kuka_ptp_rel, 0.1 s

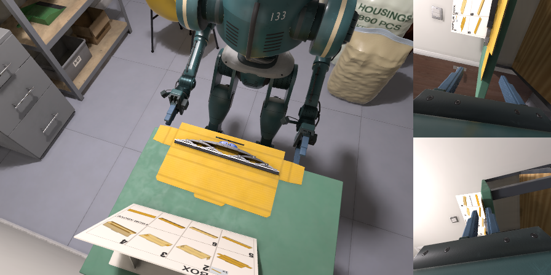R joints -48 5 3 116 6 22 90, 314 -260 5, 100 0 0, 0 0 -100, 18. L joints -48 5 3 115 4 23 92, 314 260 5, 100 0 1, 1 0 -100, 80. Torso joints 383. Base. Camera 787 110 871, -45 -20 -87, -34 94 -4

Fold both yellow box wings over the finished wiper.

R: PTP_REL {A1 0.32, A2 0.01, A3 -0.03, A4 -0.21, A5 0.02, A6 -0.09, A7 -0.03}
L: PTP_REL {A1 0.38, A2 0.04, A3 -0.01, A4 -0.28, A5 0.05, A6 -0.01, A7 0.01}
L: GRIP(78.1)
